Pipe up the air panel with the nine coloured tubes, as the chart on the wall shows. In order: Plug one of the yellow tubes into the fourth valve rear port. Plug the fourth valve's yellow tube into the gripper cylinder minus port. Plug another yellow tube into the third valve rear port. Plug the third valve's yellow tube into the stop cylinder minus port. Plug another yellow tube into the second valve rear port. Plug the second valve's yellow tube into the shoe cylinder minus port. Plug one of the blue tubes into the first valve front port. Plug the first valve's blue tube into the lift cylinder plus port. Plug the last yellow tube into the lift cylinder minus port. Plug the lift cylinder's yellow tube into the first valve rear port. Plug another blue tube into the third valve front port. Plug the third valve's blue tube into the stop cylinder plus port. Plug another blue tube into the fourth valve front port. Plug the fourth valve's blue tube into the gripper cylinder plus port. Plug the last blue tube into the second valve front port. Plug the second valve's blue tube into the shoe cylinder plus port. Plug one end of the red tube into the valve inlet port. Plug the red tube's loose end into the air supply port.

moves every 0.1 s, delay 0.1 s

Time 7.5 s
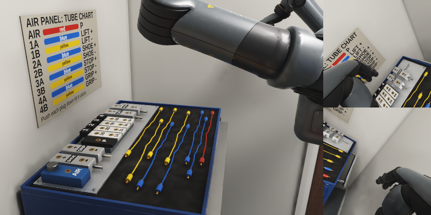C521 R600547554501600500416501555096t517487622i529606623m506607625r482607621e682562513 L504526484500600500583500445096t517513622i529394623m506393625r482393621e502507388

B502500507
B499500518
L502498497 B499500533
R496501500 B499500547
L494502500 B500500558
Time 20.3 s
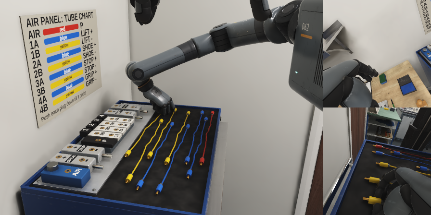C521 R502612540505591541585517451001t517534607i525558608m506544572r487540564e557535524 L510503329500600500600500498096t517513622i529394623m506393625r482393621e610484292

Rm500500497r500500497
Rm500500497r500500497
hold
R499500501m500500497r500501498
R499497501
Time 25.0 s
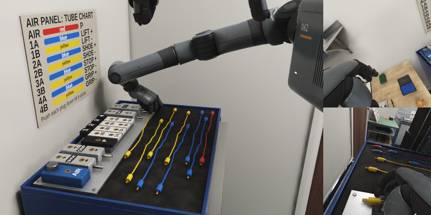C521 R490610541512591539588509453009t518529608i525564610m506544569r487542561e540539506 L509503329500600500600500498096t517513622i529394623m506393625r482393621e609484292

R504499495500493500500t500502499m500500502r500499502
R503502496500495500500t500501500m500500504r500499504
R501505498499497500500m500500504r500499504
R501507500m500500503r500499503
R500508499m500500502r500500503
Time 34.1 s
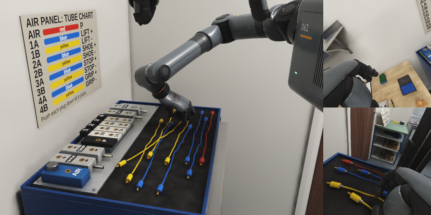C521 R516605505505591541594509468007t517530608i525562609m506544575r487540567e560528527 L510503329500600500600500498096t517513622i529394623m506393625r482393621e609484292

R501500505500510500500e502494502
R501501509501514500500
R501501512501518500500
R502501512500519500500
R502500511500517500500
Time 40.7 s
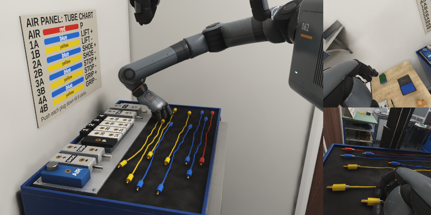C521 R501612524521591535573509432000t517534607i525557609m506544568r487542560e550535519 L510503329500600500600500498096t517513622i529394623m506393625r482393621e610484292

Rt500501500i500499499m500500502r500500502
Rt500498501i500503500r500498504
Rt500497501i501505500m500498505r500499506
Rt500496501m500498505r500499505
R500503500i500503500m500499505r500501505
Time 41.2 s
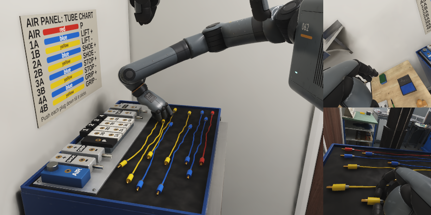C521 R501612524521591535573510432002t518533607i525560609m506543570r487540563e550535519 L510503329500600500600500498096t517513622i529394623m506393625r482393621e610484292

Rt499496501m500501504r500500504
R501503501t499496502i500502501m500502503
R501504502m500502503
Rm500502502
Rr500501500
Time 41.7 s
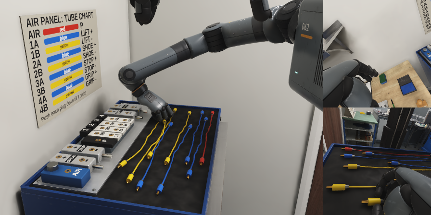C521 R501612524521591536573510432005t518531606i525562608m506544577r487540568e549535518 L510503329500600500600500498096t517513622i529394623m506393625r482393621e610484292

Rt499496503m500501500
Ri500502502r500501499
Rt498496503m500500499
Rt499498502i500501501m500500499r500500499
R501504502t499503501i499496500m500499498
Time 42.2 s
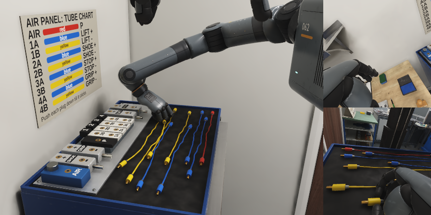C521 R501612524521591536573510432006t518531607i525562609m506545577r487541568e549535518 L510503329500600500600500498096t517513622i529394623m506393625r482393621e610484292

hold
Ri500495500
Rt500500501i500500501
Rt501500500i500498499m500500499r500500499
Rt501502499i500497498m500500497r500500497
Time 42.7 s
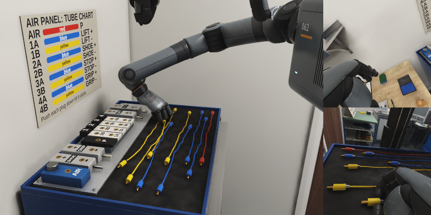C521 R501612524521591536573510432002t517533607i525559609m506544575r487541567e550535519 L510503329500600500600500498096t517513622i529394623m506393625r482393621e610484292

hold
Rt500503500i500497499m500500497r500500497
Rm500500497r500500497
hold
Rm500500497r500500497
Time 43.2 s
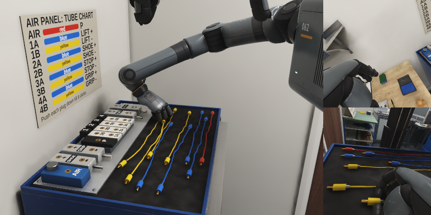C521 R501612524521591536573510432002t518533606i525558608m506544571r487541563e550535519 L510503329500600500600500498096t517513622i529394623m506393625r482393621e610484292

hold
R501501501m500500497r500500497
R501498501
R501495501i500497499m500500497r500501498
R500492501t500502500
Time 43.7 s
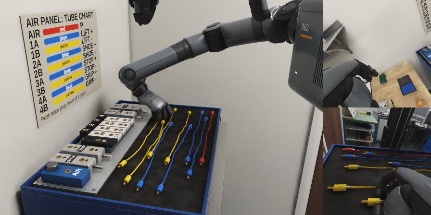C521 R501612525521591536573510432002t517533607i525558608m506544567r487541559e550534519 L510503329500600500600500498096t517513622i529394623m506393625r482393621e610484292

R500488500i500498500m500500501r500501500
R500484500r500500501
R500483500r500500502
R500486500m500500501
R500492500
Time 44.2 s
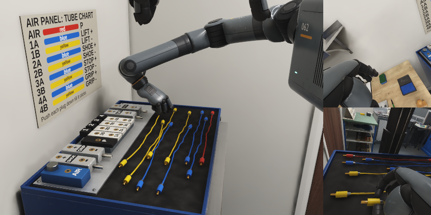C521 R501605525521591536573510432002t517533608i525557609m506544567r487542560e551531521 L510503329500600500600500498096t517513622i529394623m506393625r482393621e609484292

hold
hold
R496491498499504500500
R492481496499509501500i500497499
R487472494498514501500t501503498i500497498
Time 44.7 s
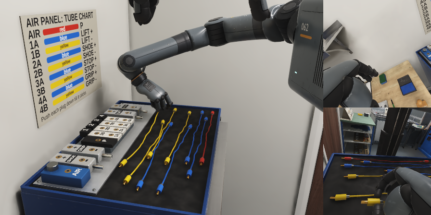C521 R500600524522591534570509429002t517533608i525557609m506544568r487542560e551530521 L510503329500600500600500498096t517513622i529394623m506393625r482393621e610484292

R484467493497518501500t501504498i500496498m500500499r500500499
R481471490496521503500
R479479488496524505500e497490499
R479487488496526507500m500500499r500500499
R480493488496525508500t501505498i500496498m500500498r500500498
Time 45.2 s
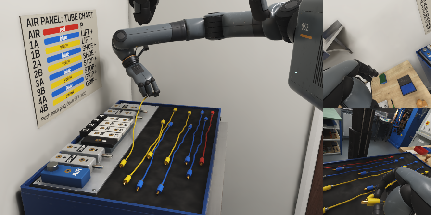C521 R490586518526595518537508407001t517533607i525557608m506544567r487542560e549525521 L510503329500600500600500498096t517513622i529394623m506393625r482393621e610484292

R480495488495525508500t501506498i500495498r500501498
R479496488495525508500t501507498m500501498r500501498
R480496488496525509500i499494497m500501498
R480496486497525511500t501508497i499493496
R482496487498524513500e523490516
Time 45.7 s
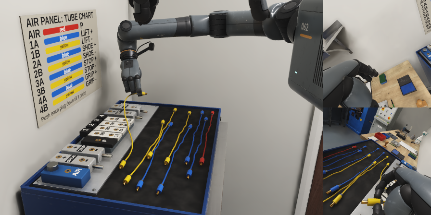C521 R478584511515599501489503401000t517534608i525557609m506545564r486543557e554524524 L510503329500600500600500498096t517513622i529394623m506393625r482393621e610484292

R484496487499522515500
R484497487501522517500t502508497
R485498486503521517500
R485497486504520518500
R486498487503519517500
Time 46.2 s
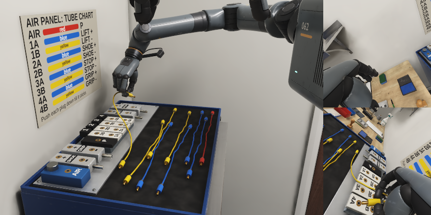C521 R467582504486599503450496414000t516534607i525556608m506545564r486543557e567518532 L510503329500600500600500498096t517513622i529394623m506393625r482393621e610483292

R488498488502516515500
R490499490502513513500
R491499491502512511500
R492501491502511511500
R494504492503509511500
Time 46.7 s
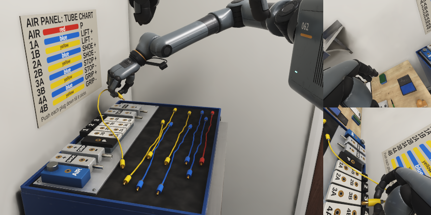C521 R459580500465592516429485431000t516535607i525556608m506545563r486543557e573514534 L510503329500600500600500498096t517513622i529394623m506393625r482393621e610483292

R495505493504509511500
R494506495505510511500e507545498
R493515500508512514500e510563492
R494524505511513517500e514574484
R496525507511513516500
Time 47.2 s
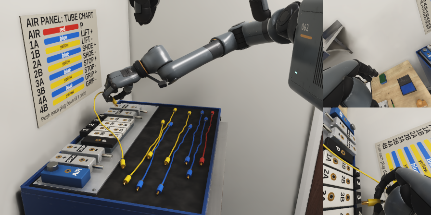C521 R455585498450580534422476443000t516534608i525556608m506545563r486543557e576535533 L510503329500600500600500498096t517513622i529394623m506393625r482393621e610484292

R497523506511511513500
R498517504509508510500
R499512502506506507500
R500507501503503504500t503506497i499494497r500500499
R500503500502501502500t503504498i500496498
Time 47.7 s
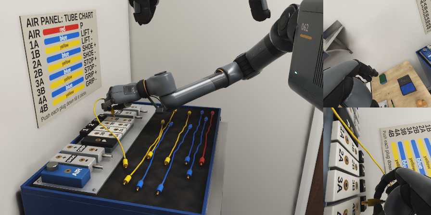C521 R453595500444564552419469451000t516534608i525556608m506545563r486543557e581561522 L510503329500600500600500498096t517513622i529394623m506393625r482393621e609484292

Ri500497499m500500501r500500501
Rt502504498m500499501
Rm500499502
Ri500496498r500499501
R500501501t501505498
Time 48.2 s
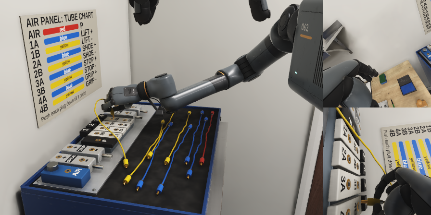C521 R453595500443562554419468451000t517534608i525557609m506544565r486543558e582563521 L510503329500600500600500498096t517513622i529394623m506393625r482393621e609484292

R499504505501501501500i499495498m500500499
R498506507502501502500r500501499
R498505505m500501499
R498502502
R498501501
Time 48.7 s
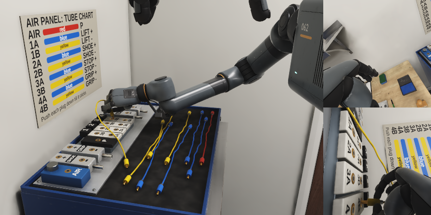C521 R452597503443560555419468451000t517534608i525557609m506545564r486543557e582565520 L510503329500600500600500498096t517513622i529394623m506393625r482393621e609484292

R498501501
R498501501
R498502502
R498502502
R499502501
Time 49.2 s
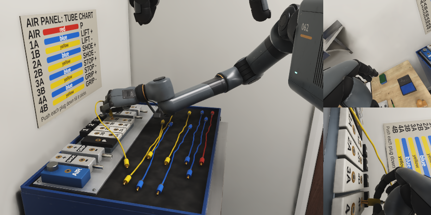C521 R451597503442560555419468451001t517534608i525557609m506545564r486543557e581565519 L510503329500600500600500498096t517513622i529394623m506393625r482393621e609484292

R502502499
R504501497i500495497m500500499
R505502496t502506497i499494496r500500499
R505503496t503507497i500493496
R504503496t503508496i499492496
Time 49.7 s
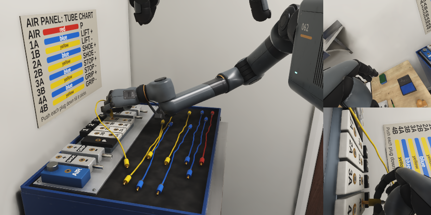C521 R452597502442560555419468451000t516534607i525556609m506545564r486543557e582565519 L510503329500600500600500498096t517513622i529394623m506393625r482393621e609484292

R503505497t504509496
R502507498t503510495i499490495
R501508499
R500507500
hold
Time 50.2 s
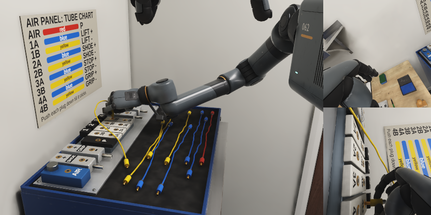C521 R454598501442560555419468451000t514535607i525556609m506545563r486543556e583566519 L510503329500600500600500498096t517513622i529394623m506393625r482393621e609484292

hold
R500503500
R500500500
R500497500
R500494500
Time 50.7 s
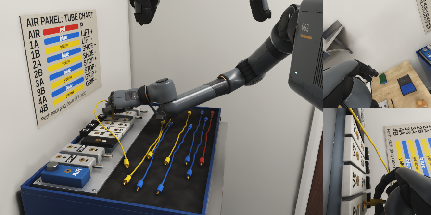C521 R453598501443561555419468451000t514535607i525556609m506545563r486543556e583566519 L510503329500600500600500498096t517513622i529394623m506393625r482393621e609484292

R500492500t504507497i500493496
R500492500t503505498i499495497
hold
hold
R500500500t503505498
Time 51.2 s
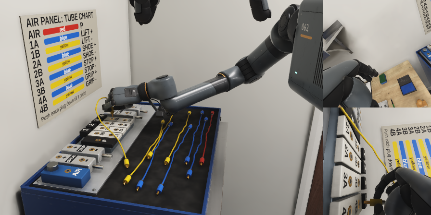C521 R453595501442560555419468451000t515535607i525556609m506545563r486543556e583564520 L510503329500600500600500498096t517513622i529394623m506393625r482393621e609484292

hold
hold
hold
hold
hold
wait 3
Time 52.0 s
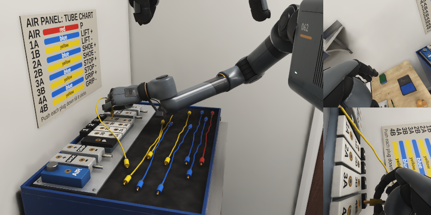C521 R453595501442560555419468451000t516534607i525556609m506545563r486543556e583564520 L510503329500600500600500498096t517513622i529394623m506393625r482393621e609484292

hold
hold
hold
hold
hold
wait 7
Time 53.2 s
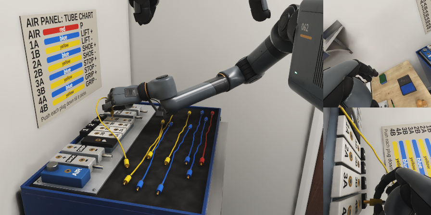C521 R453595501442560555419468451000t516534607i525556609m506545563r486543556e583564520 L510503329500600500600500498096t517513622i529394623m506393625r482393621e609484292

hold
hold
hold
hold
hold
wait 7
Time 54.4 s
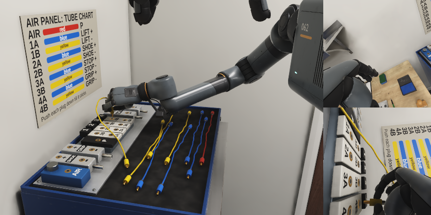C521 R453595501442560555419468451000t516534607i525556609m506545563r486543556e583564520 L510503329500600500600500498096t517513622i529394623m506393625r482393621e609484292

hold
hold
hold
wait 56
R500504501500500499500
R500507502499500498500
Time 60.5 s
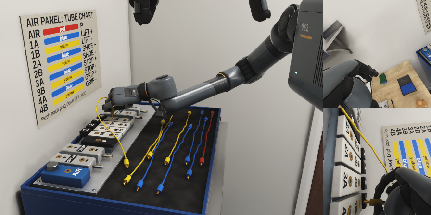C521 R453595501442560555419468451000t516534607i525556609m506545563r486543556e583564520 L510503329500600500600500498096t517513622i529394623m506393625r482393621e609484292

R499506502
R498503502
R497501501
R498501501
R498501502
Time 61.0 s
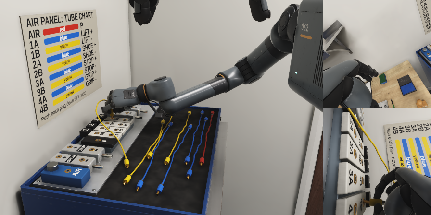C521 R453598502444562555419469451000t516534607i525556609m506545563r486543556e582565520 L510503329500600500600500498096t517513622i529394623m506393625r482393621e609484292

R498501502
R498502502
R498502501
R500502499t502506498
R502502497t502505498
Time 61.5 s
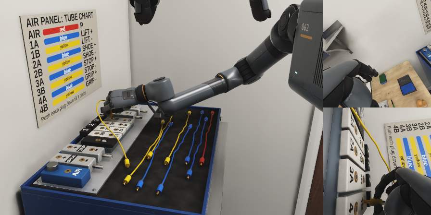C521 R452598503444562555419469451000t516534607i525556609m506545563r486543556e581565519 L510503329500600500600500498096t517513622i529394623m506393625r482393621e609484292

R503502496t503506498
R504502496t503507498i499493497
R504503496t503508497i499492496
R503504497t503509496
R502505498t504510495i499490494
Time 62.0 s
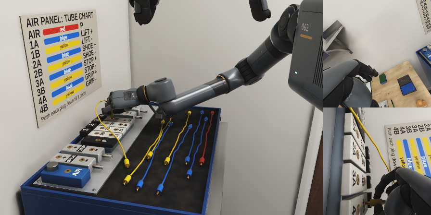C521 R453599502443562555419469451000t515534608i525556610m506545563r486543556e582566519 L510503329500600500600500498096t517513622i529394623m506393625r482393621e609484292

R501507499t504511495i499489493
hold
hold
hold
R500502500
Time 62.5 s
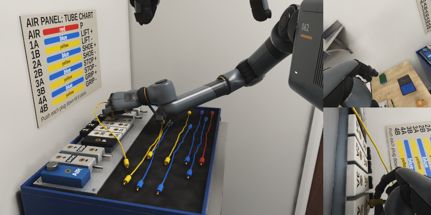C521 R453600501443561555419469451000t514535608i525556610m506545563r486543556e583566518 L510503329500600500600500498096t517513622i529394623m506393625r482393621e609484292

R500500500t504508496i499492495m500499502r500499502
R500499500t504502498i500498497m500499506r500498506
Rt503497500i500504499m500500508r500499507
R500497499497500499500t503496500i501505499m500501507r500500507
R500495500494500497500t502496500i500505500m500500506r500499507
